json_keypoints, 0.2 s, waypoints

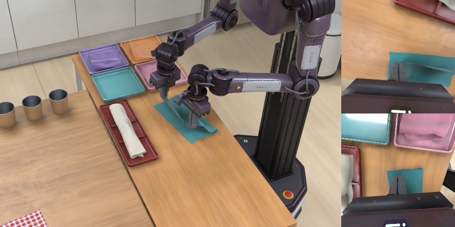R 420 -97 56, 0 -10 -100, -98 -19 1, 2. L 394 103 63, 6 3 -100, 18 -98 -2, 2. Base. Camera 1067 1300 1339, -33 -67 -67, -91 42 3
{"right": {"points": [419.9, -85.1, 175.4, 431.1, -95.0, 55.8, 409.7, -99.1, 56.1]}, "left": {"points": [386.4, 99.6, 182.7, 395.9, 92.4, 62.8, 391.9, 114.1, 63.2]}, "base": [0.0, 0.0, 0.000]}

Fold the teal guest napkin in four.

{"right": {"points": [437.6, -80.5, 152.8, 444.7, -92.8, 33.2, 425.0, -96.5, 34.1]}, "left": {"points": [403.9, 101.7, 153.4, 411.3, 93.4, 33.3, 407.0, 116.9, 33.8]}, "base": [0.1, 0.0, 0.000]}
